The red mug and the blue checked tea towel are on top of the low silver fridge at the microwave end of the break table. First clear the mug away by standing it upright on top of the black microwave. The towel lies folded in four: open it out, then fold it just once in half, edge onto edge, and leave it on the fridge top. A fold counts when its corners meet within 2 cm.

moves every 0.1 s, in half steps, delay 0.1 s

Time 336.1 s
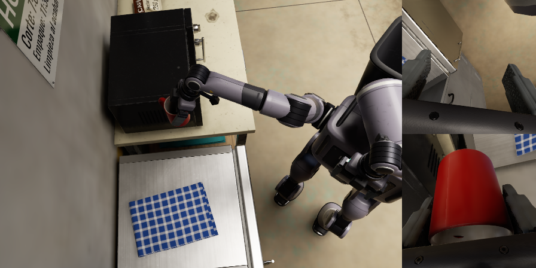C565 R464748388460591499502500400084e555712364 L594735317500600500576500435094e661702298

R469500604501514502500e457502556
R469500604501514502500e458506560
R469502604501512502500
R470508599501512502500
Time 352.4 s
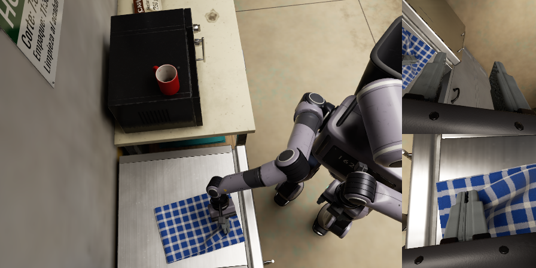C565 R507830298515581443403500474003e557744334 L580745302500600500572500431058e644718281

R459458542499514498500 L453562468493516513500
R456460544498522497500e480470526 L454566477490520520500
R453464547495524496500 L459568486488522524500
R451468548495524496500 L463570491488522524500
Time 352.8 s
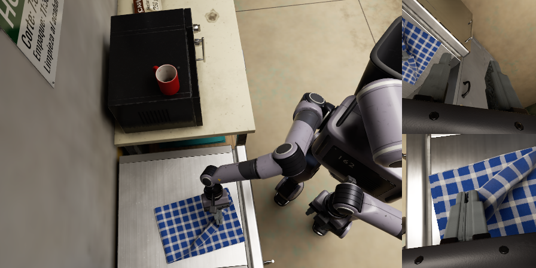C565 R499822307510580441401501484003e554739338 L571757296490599495564503423046e642726274

R449472549496526495500 L464574495488522524500
R449472549498526497500 L463574498488520524500
R451472551498526497500 L463574498488520524500
R452472549496524498500 L463574498488522524500
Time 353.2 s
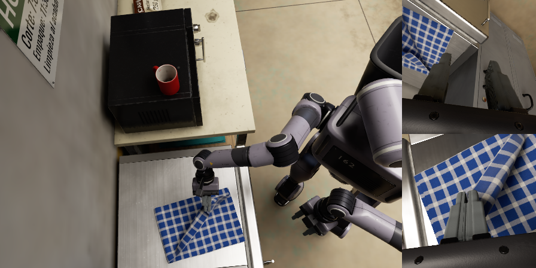C565 R488815317501578437400504503003e549735344 L563774295470595490549506413046e643732267

R467482533496516498500 L464574500488522524500e501530479
L464574500488520524500
R498500501 L464572500488520524500
L464572500488522524500
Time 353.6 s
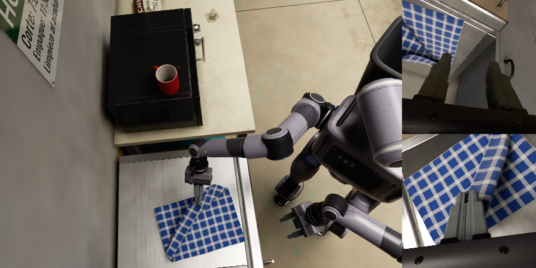C565 R481811325494576436401506515003e545734348 L555790294452587488534505406046e643740262

L462568499488522524500
L457566500488520524500
L450568503491514517500
L441570502495508509500
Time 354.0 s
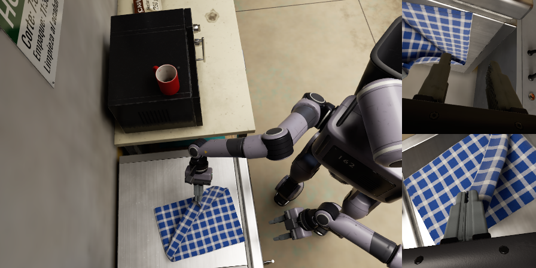C565 R481811325494576436401506515003e545734348 L546806295435575490517502401046e641750259

L431568503498504504500
L424566503
L420564504
L418562502
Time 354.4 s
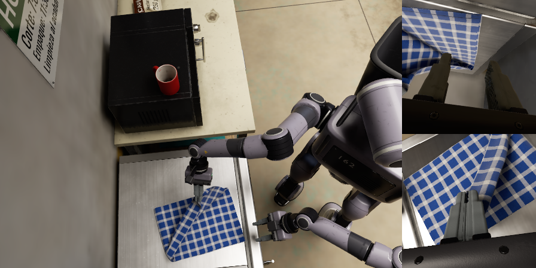C565 R481811324494576436401506515003e545734348 L532821296431572491512500401046e630761265

L420562501
L421560503
L447540503
L480514500
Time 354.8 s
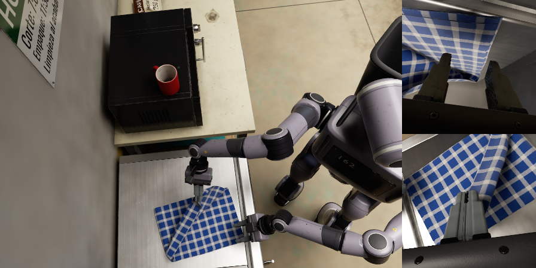C565 R481811324494576436401506515003e545734348 L514835297431572491512500401046e618775279

hold
hold
hold
hold
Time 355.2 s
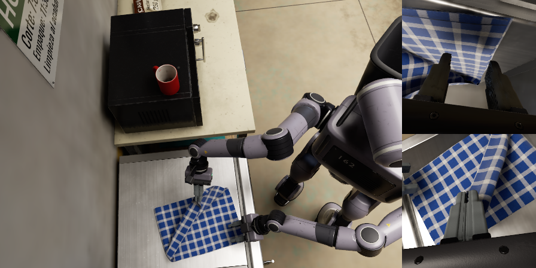C565 R481811324495576436401506515003e545734348 L512836297431572491513500401046e617777282

hold
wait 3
L498514501500506500500
L500526503500512500500
L500530503500512500500
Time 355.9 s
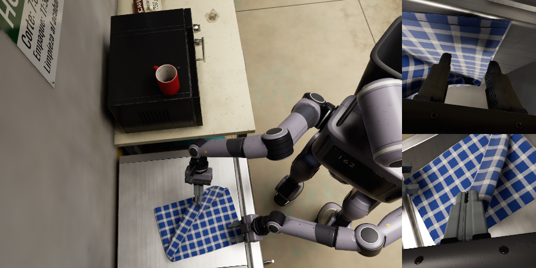C565 R481811325495576436401506515003e545734348 L511838297431572493510500400046e617778282

L500526500500508500500
L501522502e500524503
L500518503500502500500e502524503
Le500514503
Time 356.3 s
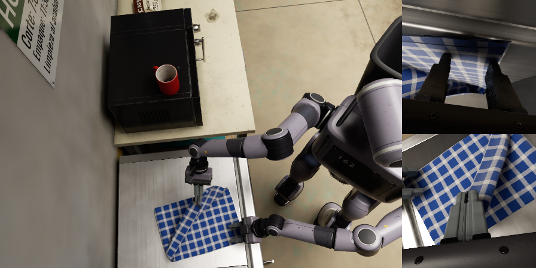C565 R481811325495576436401506515003e545734348 L512844298431572497505500400046e617782283

hold
L500506500
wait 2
L500504500
L500502500502500499460
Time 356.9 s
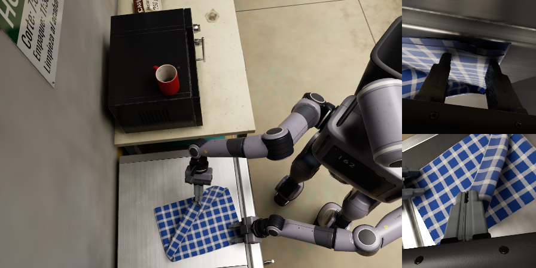C565 R481811325494576436401506515003e545734348 L511844298430572497504500400046e617784283

L500500500500500500490
L500500500500500500490
L500500500500500500490
L500500500502500499495
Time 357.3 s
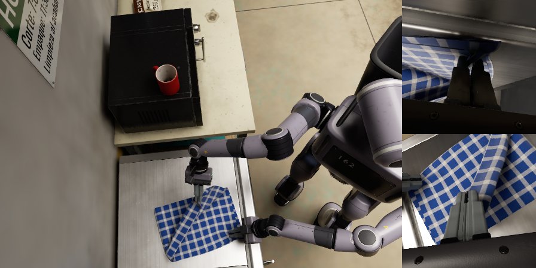C565 R481811325495576436401506515003e545734348 L511844297430572497504500400003e617784282

L500500500499500498494
L500502500500500500490
L500502500500500500490
L500500500500500500495
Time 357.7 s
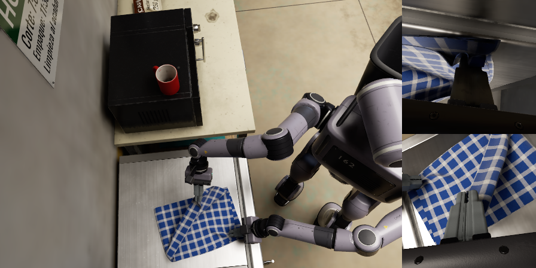C565 R481811325495576436401506515003e545734348 L511844297430572497504500400010e617784283

L500500500
hold
hold
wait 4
R478474494494514499500 L501466494509494505500
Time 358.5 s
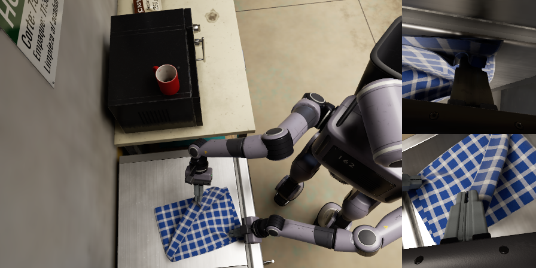C565 R481811324495576436401506515003e545734348 L511844297430572497504500400002e617784283

R455450491487528500500 L500430490520488513500
R448440492486534501500 L502414486523486517500
R448442492484534499500 L501416489523486517500
R447442490483532501500 L500418487522488516500
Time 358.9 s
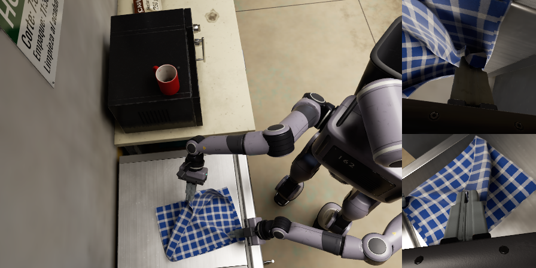C565 R472801323481571432406508534003e546731349 L512829295424565500512514402002e621778276

R447442490483532501500 L499418488522488516500
R448442492484534499500 L501418489522486516500
R448442492486534501500 L501418489525486516500
R450440491484532502500e505488506 L500418487525486516500
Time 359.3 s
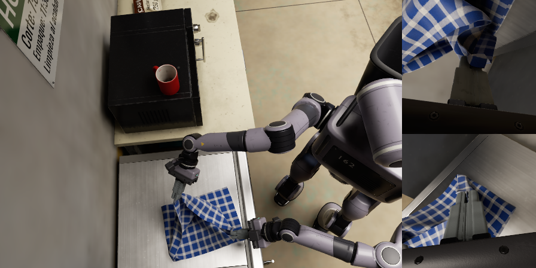C565 R460789321464562430418514555003e547728351 L512811293417556502519533407002e626773269

R450442491483532501500e505488506 L500418487522486516500
R450440491484534499500 L500418490522486516500
R453438491484534499500 L499416488522486516500
R458436492483532501500 L500412490522488516500
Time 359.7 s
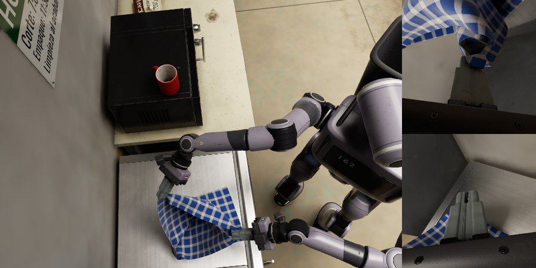C565 R449775319447554435434522572003e548727352 L512793290411545502524551417002e629769265

R460432493484532502500 L500410490523488517500
R464430492484528505500 L501412492525490519500
R470430493482520509500 L500412493526492518500
R472428496480514513500 L498412494527498519500
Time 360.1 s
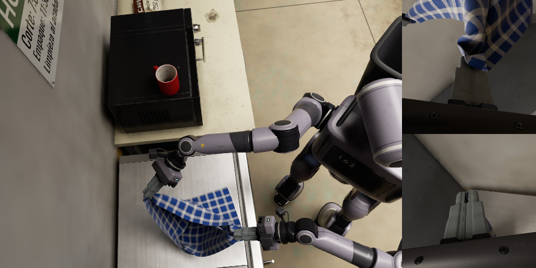C565 R441760318432545442450530581003e549726350 L512773288406533502523568430002e631766263

R475428497478510514500e498488514 L498412494529500521500
R478426497478508517500 L498410494530502522500
R480424497479508519500 L496408495530502522500
R483420498479506519500 L498408497530502520500
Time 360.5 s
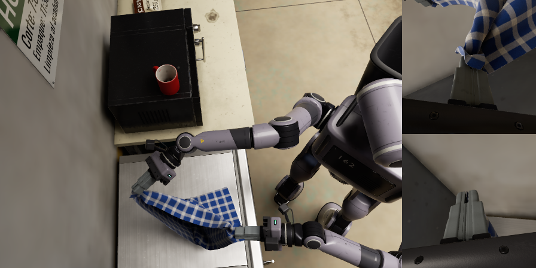C565 R435744317424527441452538579003e549724353 L511753287402517508511585448002e632765262

R485418497479506519500 L498406497530502520500
R488418497478508517500 L498406497529502521500
R488420497478508517500e496496508 L498406497530500522500
R486418495479508519500 L498404497530500522500
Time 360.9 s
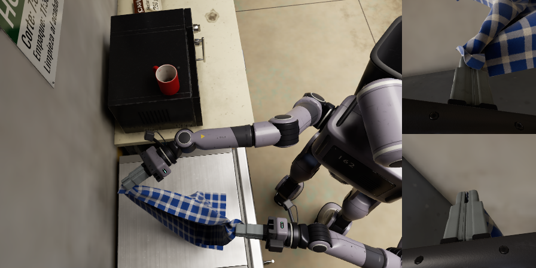C565 R432726316418507443451544576003e549723354 L511733286401500511497595469002e631762264

R486418498478508517500 L497404500529502521500
R486420498479506516500 L498404497530502520500
R486418498481506517500 L498404497531502521500
R485418497479508519500 L498406497530502522500
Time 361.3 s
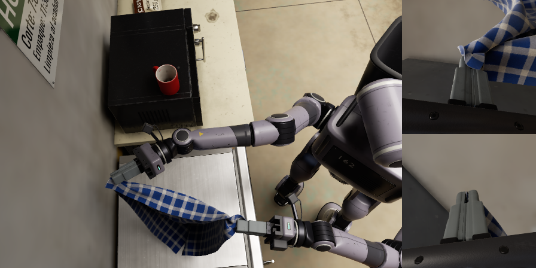C565 R429708316415487448449549571003e547724355 L510711285402483510482598492002e627757269

R486420495478508517500 L498406497530500522500
R486420495478508517500 L498404497531500521500
R488424497481506517500 L496410498527502519500
R493454498489504511500 L499446498517500512500
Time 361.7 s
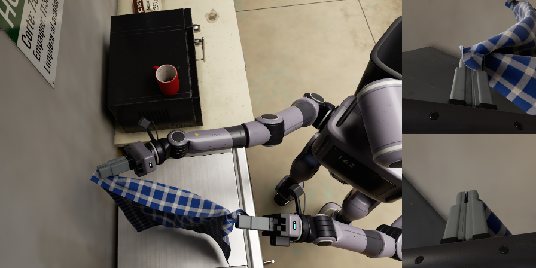C565 R426690315415468457447553566003e539729357 L510691285406466505467593514002e622750278

L500482497
R500496497498500501500 L500498497
R500498500
hold
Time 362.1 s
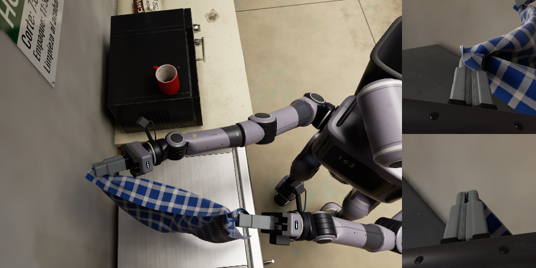C565 R425686315416464459446554565003e534733360 L510686284407463503464591519002e621746282

hold
hold
hold
hold
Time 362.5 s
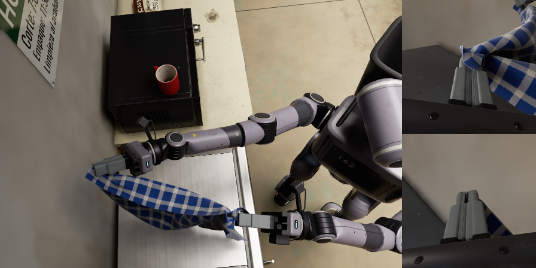C565 R425686315416464459446554565003e534733360 L509686285407463503464591519002e621746282

R505518516506504498500e533478480 L505520516509506495500
R510534533511506494500e557464466 L510538533520512490500
R518540539514508492500e558468468 L517544538526514488500
R515546546515510491500e552474475 L517548542527516489500e501548479
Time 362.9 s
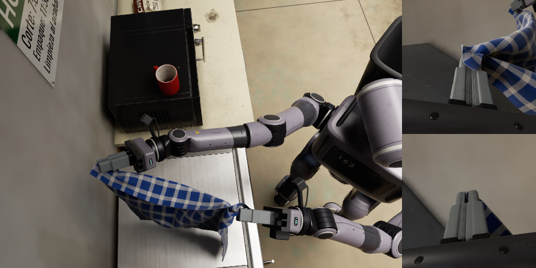C565 R427691320414469460449552569003e540729356 L511692289406467505470591529002e620752280

R515550549515510491500e545478483 L515554546529518488500e506540478
R515550546515508491500 L515554546527518486500e505534481
R515550546515508491500 L517554548526518485500
R514548547515510491500 L515552546529516485500
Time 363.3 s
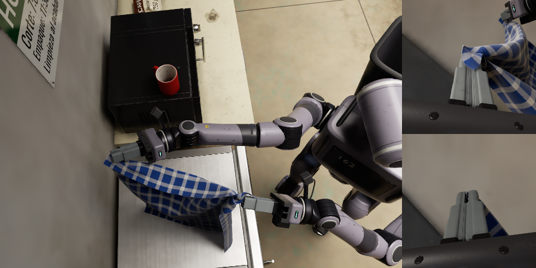C565 R430702330410480463457546578003e551724352 L515703299404475511484585551002e621762276

R514548547515510491500 L515554546529516485500e503530490
R517548548515510491500 L515552549527518486500
R519546551515510491500 L518552549527518486500
R518548552515510491500e520492503 L519552554527518486500e500534500
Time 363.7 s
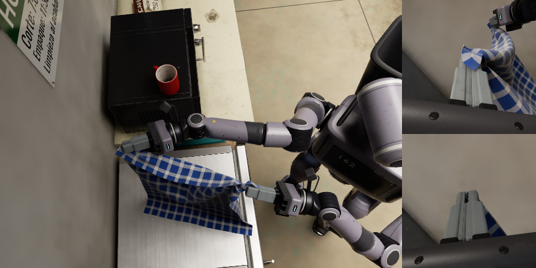C565 R434713340406490467466539586003e557722349 L519715310403482519500573569002e621770274

R516546556514510489500 L518552557528516484500e503526498
R518544559512510486500 L520552558525516480500e500524503
R522542561511512484500 L522550561524516479500e502512499
R522544561511512484500 L520550563524516479500e500514503
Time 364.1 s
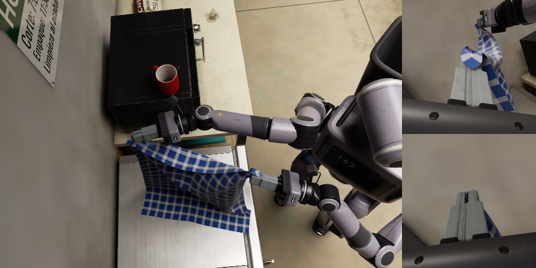C565 R439723353403502474476533591003e561719350 L523726322404490528518556581002e621777275

R522542564511512484500 L522550564523516480500e498518507
R521542570511512484500 L521552567523516480500e498516507
R523542568511512484500 L524550567525516480500e496520511
R523540568509512485500 L524550567525516480500e498514507
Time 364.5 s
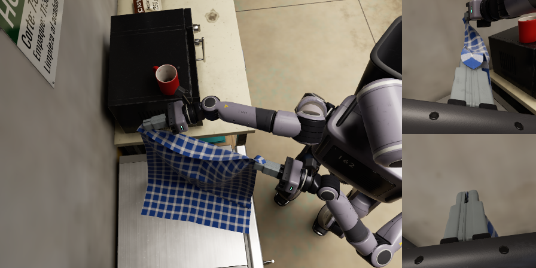C565 R444733367403515483488527595003e565716352 L528737337407499538535537586002e621781275

R523542568509512485500 L524550567524516479500e497518510
R523542568511512484500 L523550566524516479500e495522514
R523542568511512484500 L523550568524516479500e495518514
R524540567511512484500 L524550567524516479500e497522515
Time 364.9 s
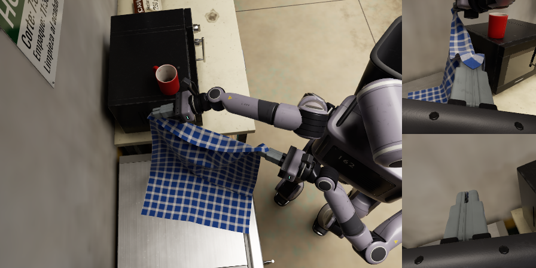C565 R449742382404528494499521598003e566713355 L534748352413505549549513586002e621786278

R518530549507510490500 L518536549517512487500
R507514522 L509516521508506494500
R500504503500502497500
hold
